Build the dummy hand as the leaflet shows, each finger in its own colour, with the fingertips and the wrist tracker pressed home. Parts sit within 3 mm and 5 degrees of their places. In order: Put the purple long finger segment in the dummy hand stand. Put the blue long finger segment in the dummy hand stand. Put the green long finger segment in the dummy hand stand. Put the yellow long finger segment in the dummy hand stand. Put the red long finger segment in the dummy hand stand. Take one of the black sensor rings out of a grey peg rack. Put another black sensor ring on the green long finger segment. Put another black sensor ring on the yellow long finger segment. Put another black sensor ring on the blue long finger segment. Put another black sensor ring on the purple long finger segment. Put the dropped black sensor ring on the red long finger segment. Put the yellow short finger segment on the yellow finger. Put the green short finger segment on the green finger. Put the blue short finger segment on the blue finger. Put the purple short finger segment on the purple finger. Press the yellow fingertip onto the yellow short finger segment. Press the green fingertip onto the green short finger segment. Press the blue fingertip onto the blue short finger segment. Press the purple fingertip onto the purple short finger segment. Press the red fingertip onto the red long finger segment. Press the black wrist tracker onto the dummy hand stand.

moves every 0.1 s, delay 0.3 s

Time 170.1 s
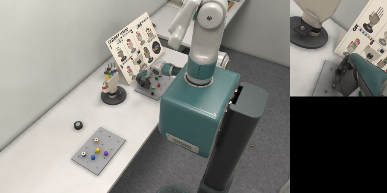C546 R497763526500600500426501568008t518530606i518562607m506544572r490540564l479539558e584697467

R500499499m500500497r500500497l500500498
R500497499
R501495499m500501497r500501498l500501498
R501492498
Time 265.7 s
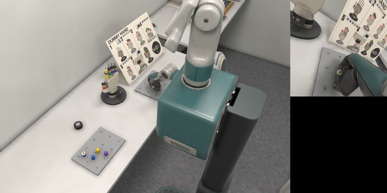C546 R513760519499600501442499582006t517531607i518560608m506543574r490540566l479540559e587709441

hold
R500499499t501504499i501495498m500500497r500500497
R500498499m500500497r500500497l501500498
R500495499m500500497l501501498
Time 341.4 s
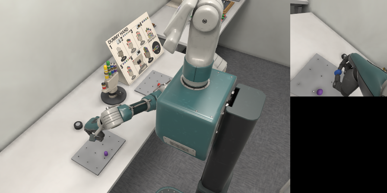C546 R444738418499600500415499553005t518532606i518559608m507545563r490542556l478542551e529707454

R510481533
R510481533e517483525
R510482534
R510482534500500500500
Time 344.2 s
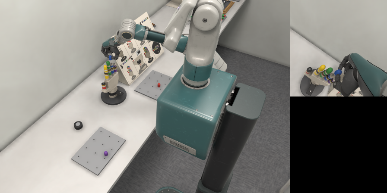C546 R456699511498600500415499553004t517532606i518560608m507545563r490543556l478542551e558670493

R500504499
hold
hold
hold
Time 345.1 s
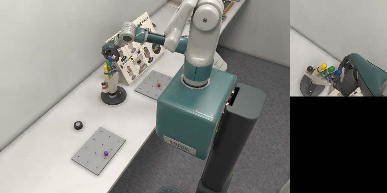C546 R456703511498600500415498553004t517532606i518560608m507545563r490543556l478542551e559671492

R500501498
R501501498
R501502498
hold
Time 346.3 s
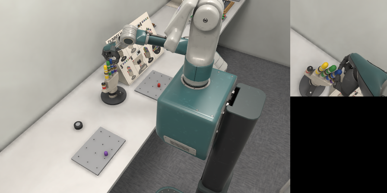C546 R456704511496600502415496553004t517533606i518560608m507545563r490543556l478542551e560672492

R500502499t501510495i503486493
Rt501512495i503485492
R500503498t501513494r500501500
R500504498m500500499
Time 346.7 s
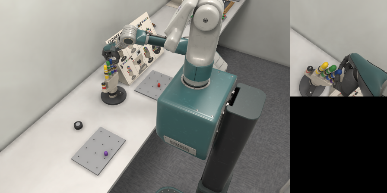C546 R456705511496600502415496553004t518532606i518560607m507545563r490543556l478542551e560672492

R501505498r500501499
hold
R500505499
hold
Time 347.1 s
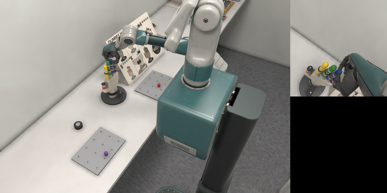C546 R456705511496600502415496553004t518532606i518559608m507545564r490543557l478542551e560672492

hold
R500506499
R500507499
R500508499
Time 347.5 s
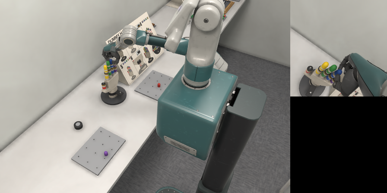C546 R456705511496600502415496553004t518532606i518559608m507545563r490543556l478542551e560672491

R500507499
R500508499e502498500
R500509499
hold
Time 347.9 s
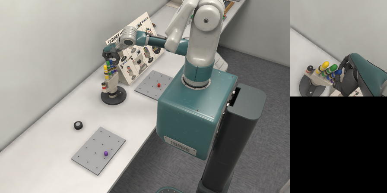C546 R456706511496600502415496553004t518532606i518559608m507545563r490543556l478542551e560673491

R500509499
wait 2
R500507498
R500504498
R500502498
R501501498
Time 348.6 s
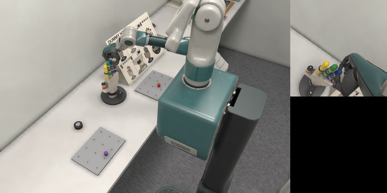C546 R456706511495600502415495553004t518533606i518559608m507545563r490543556l478542551e561672492

R501499498
R501498498
R501497498
hold
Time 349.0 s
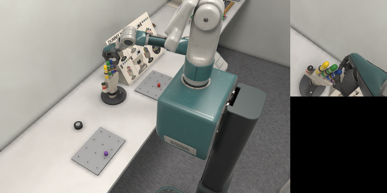C546 R456706511496600501415496553004t518533606i518559608m507545563r490543556l478542551e561671492

R501497498
hold
hold
Rt500507497i501492496
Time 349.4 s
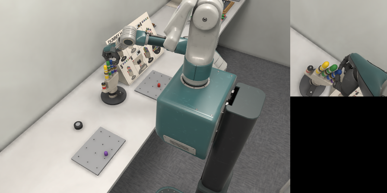C546 R456706511497600501415496553004t518533607i518559608m507545563r490543556l478542551e561671492

Rt500499500i500499500
Ri500501500
Rt500498500i500502500
Rt500497500i500502499
R500499499t500496500i500502499
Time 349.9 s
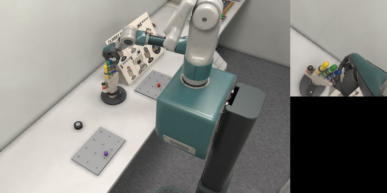C546 R456706511496600501415496553004t518533607i518559608m507545563r490543556l478542551e561671492

Rt499492501i499509499m500499504r500498504l500499503
Rt499495500m500498507r500497506l500499504
Ri499506500m500498507r500497507l500499505
Ri500501500m500500506r500499506l500499504
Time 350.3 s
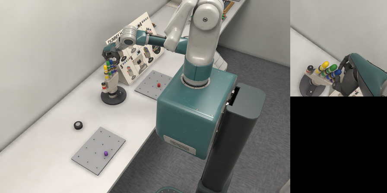C546 R456705511496600502415496553009t518529607i518562608m507545563r490543556l478542551e561671492

Rm499501505r500500504l501499504
hold
Rr500500501
Rm500500501r500500501
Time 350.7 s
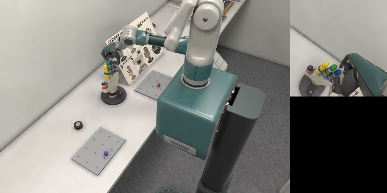C546 R456705511496600502415496553017t517525607i517570608m507543570r490540563l478540557e561671492

hold
R501497499
R501494499
R501488499
R501481499
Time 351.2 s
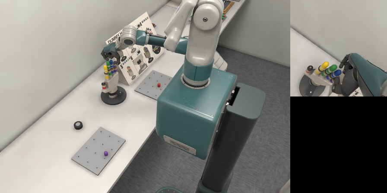C546 R456705511496600502415496553017t517524607i517570608m506543574r490540566l479539559e561671492

R503477493
R508478484
R513485474499500499500
R517495466499500498500
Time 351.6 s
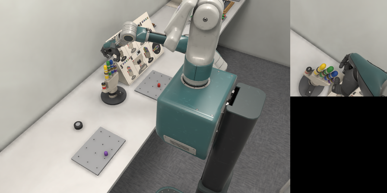C546 R457699511496600502415496553017t517524607i517570608m506543574r490540566l479539559e561670493

R517503462499500498500
R514508460499500498500
R508512460
R502516460
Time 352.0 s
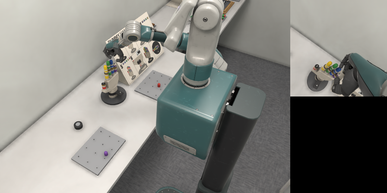C546 R462695500498600501415497553017t517524607i517570608m506543574r490540566l479539559e564667493

R497519462
R494521463
R494521464
R494520463
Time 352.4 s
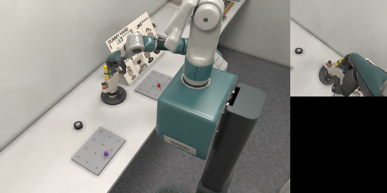C546 R465701483499600500415499553017t517524607i517570608m506543574r490540566l479539559e566670492

R494520463
R494520463
R495521463e486519488
R496521463
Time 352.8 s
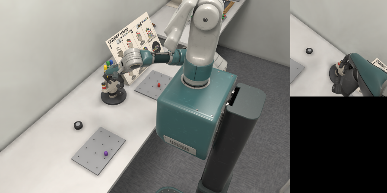C546 R463710468499600500415499553017t517524607i517570608m506543574r490540566l479539559e560680487

R496521463
R496522462
R495522462
R495522462
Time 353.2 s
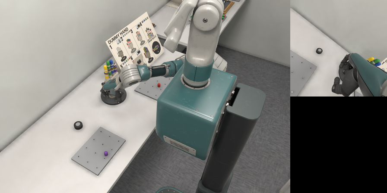C546 R461718455499600500415499553017t517524607i517570608m506543574r490540566l479539559e553689481

R495521462
R495522463
R495522464e487515479
R495522463
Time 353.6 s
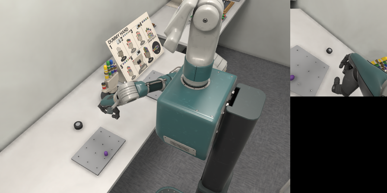C546 R459727439499600500415499553017t517524607i517570608m506543574r490540566l479539559e547698472

R495521463
R495522463
R495525468
R495529474e495508482
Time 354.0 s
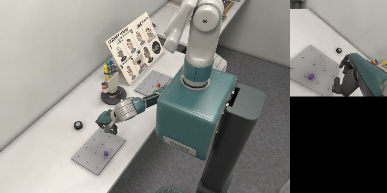C546 R456738422499600500415499553017t517524607i517570608m506543574r490540566l479539559e542706462

R497530482
R499528491
R501524496
R501519498
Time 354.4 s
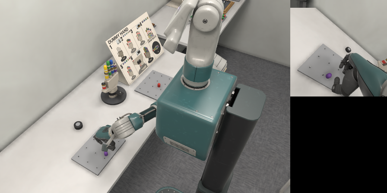C546 R454749410499600500415499553017t517524607i517570608m506543574r490540566l479539559e538711452

R500513498
R500509499
R500506499
R501503499
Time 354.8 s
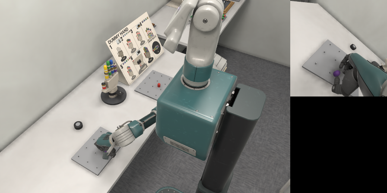C546 R454758408499600500415499553017t517524607i517570608m506543574r490540566l479539559e540712449

hold
hold
hold
Rt500505500i500495500
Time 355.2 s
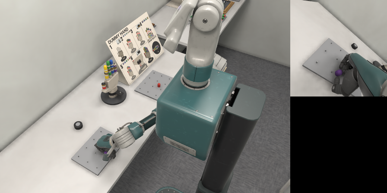C546 R454761408499600500415499553017t517524607i517570608m506543574r490540566l479539559e540713448

hold
R501500500i501495500
Ri501495500
R500500499i501495500
Rt500501500i500495500
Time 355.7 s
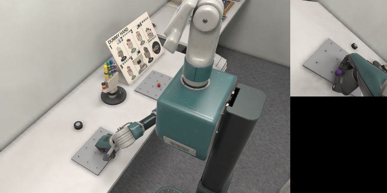C546 R454761408499600500415499553011t517528607i517566608m506543574r490540566l479539559e540713448

Rt500503500i500495500
Rt500504500i500495500
Rt500500499i500499499
Rt501502498i501497497m500500498r500500498l500500499
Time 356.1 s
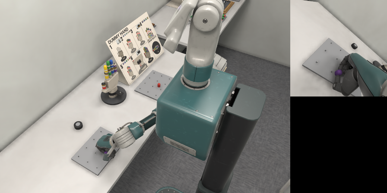C546 R454761408499600500415499553007t517530607i518561608m506543574r490540566l479539559e540713448

Rt501504497i501495496m500500497r500500497l500500497
Ri501496498m500500497
Ri500495498m500500497r500500497
Ri501495498m500500497r500500497l500500498
Rt500503499m500500497l500501498
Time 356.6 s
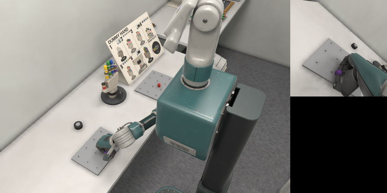C546 R454761408499600500415499553005t518531606i518559607m506543572r490540564l479540558e540713448

Rm500500497r500500497l500501498
hold
Rm500500497r500501497l500501498
hold
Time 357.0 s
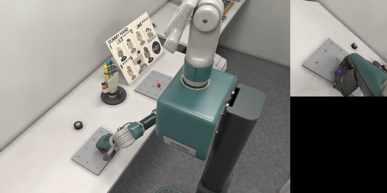C546 R454761408499600500415499553004t518532606i518560608m506543569r490540561l479540555e540713448

R501498499m500500497r500501498l500501498
R501496499
R500492499m500501498r499501499l500500498e496498504
R499488499
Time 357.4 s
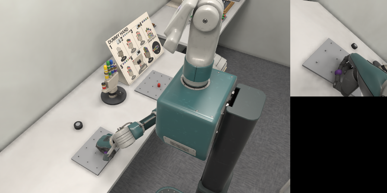C546 R454761408499600500415499553004t518532606i518560608m506543565r490541558l479541553e540713448

R499482500
R500476501m500501500r500501499
R502472506
R504471514
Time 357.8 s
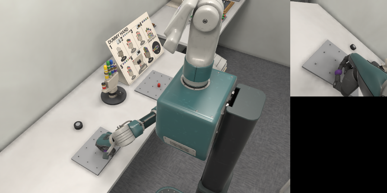C546 R454757408499600500415499553005t518532607i518560608m506544563r490542557l478541551e539712449

R505473522
R507477529e508487525
R508480533
R508482535
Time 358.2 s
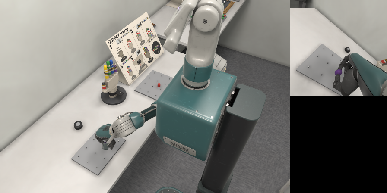C546 R455747411499600500415499553005t518532607i518560608m506545563r490543556l478541550e539711453

R508482535
R508482535
R508481535501500500500
R508481535e515478525
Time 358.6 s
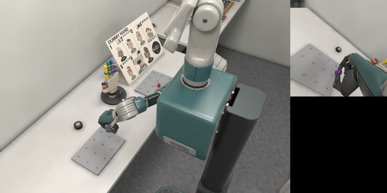C546 R458737428499600500415499553005t518532607i518560608m506545563r490543556l478541550e544705463

R509482534
R509483534
R508483534
R508482534
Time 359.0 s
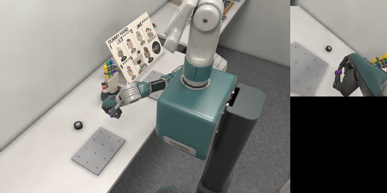C546 R461729443499600501415499553005t518532607i518560608m506545563r490543556l478541550e551697474

R508482534
R509482535501500499500
R509482535
R509483534
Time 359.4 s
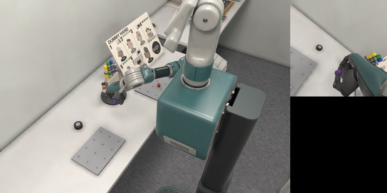C546 R465722458499600501415499553005t518532607i518560608m506545563r490543556l478541550e559688482

R510483534e521469513
R510482535
R509481535
R508482533
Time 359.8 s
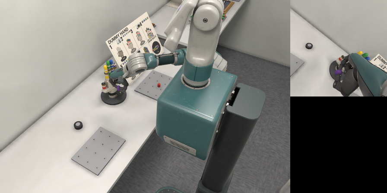C546 R469715474500600501415499553005t518532607i518560608m506545563r490543556l478541550e566677488

R506482533
R505482534501500501500
R500484535
R494487535
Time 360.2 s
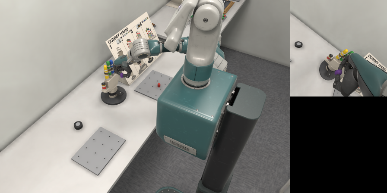C546 R472707489500600501415499553005t518532607i518560608m506545563r490543556l478541550e574665492

R486492532
R479496527
R477499522
R479500518
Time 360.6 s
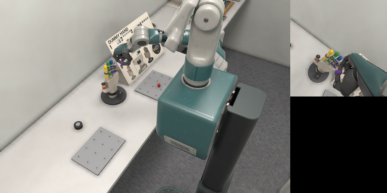C546 R471701505499600502415498553005t518532607i518560608m506545563r490543556l478541550e576660493

R485502512
R491506507
R496509503
R498508500
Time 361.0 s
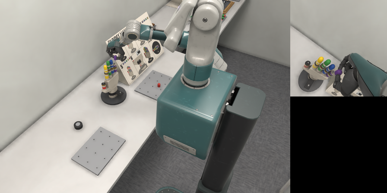C546 R461701514499600502415499553005t518532607i518560608m506545563r490543556l478541550e565665494

R499506498
R500504498
R501504499
R501504499
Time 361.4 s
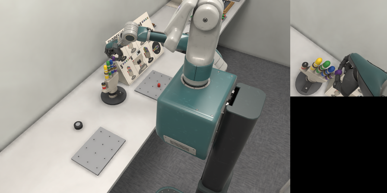C546 R459704516499600502415498553005t518532607i518560608m506545563r490543556l478541550e563667493

R501503499
R500501498
hold
Rt499503498
